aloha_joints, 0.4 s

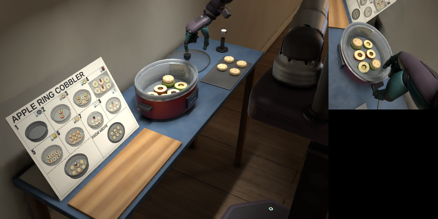R joints 80 68 74 101 -41 43 -50, 504 -147 206, 0 0 -100, 68 74 0, 39, tips 15 10 124, 15 84 126, 6 44 74, -10 40 66, -21 39 59. Torso joints 780. Base. Camera -172 1027 890, 47 -66 -59, -82 -57 -2
[1.398, 1.181, 1.285, 1.757, -0.710, 0.743, -0.877, 0.41, 0.015, 0.010, 0.124, 0.015, 0.084, 0.126, 0.006, 0.044, 0.074, -0.010, 0.040, 0.066, -0.021, 0.039, 0.059, 0.780, 0.000, 0.000, 0.000]

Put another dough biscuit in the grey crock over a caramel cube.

[1.487, 1.297, 1.301, 1.537, -0.693, 0.944, -1.101, 0.41, 0.015, 0.009, 0.124, 0.015, 0.085, 0.126, 0.006, 0.044, 0.074, -0.010, 0.041, 0.066, -0.021, 0.039, 0.060, 0.780, 0.000, 0.000, 0.000]
